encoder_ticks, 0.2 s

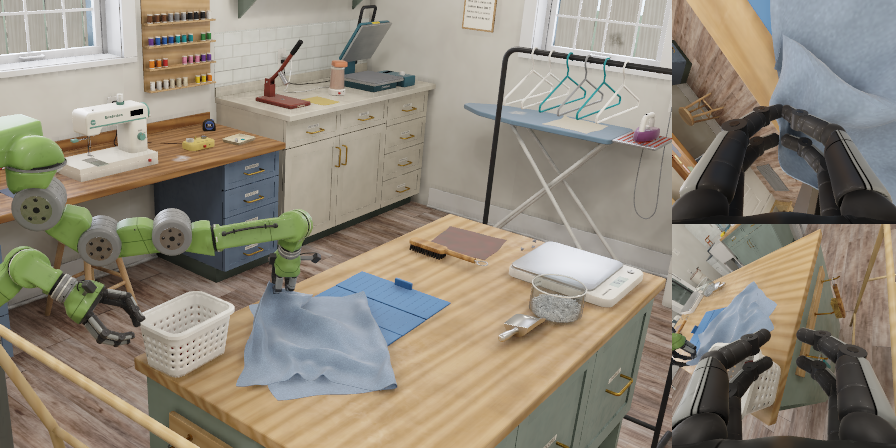R joints -51 -42 94 73 12 -80 158, 445 180 1084, 66 53 -53, 28 -83 -48, 28, tips 19 -22 146, 18 22 147, -18 22 147, -18 -22 147. L joints 51 52 32 14 17 -125 130, 372 732 970, -38 23 -90, 69 -58 -44, 0, tips 18 2 146, 18 -6 147, -18 -11 143, -18 4 142. Torso joints 688. Camera 1706 -711 1924, -58 73 -36, 77 64 5
1472,1569,3116,2881,2190,1133,3845,28,19,-22,146,18,22,147,-18,22,147,-18,-22,147,2627,2641,2412,2208,2246,623,3522,0,18,2,146,18,-6,147,-18,-11,143,-18,4,142,688

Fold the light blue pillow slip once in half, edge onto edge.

1472,1568,3116,2881,2190,1133,3845,28,19,-22,146,18,22,147,-18,22,147,-18,-22,147,2626,2604,2453,2214,2255,608,3528,0,18,-29,123,18,40,109,-18,25,120,-18,-29,118,688
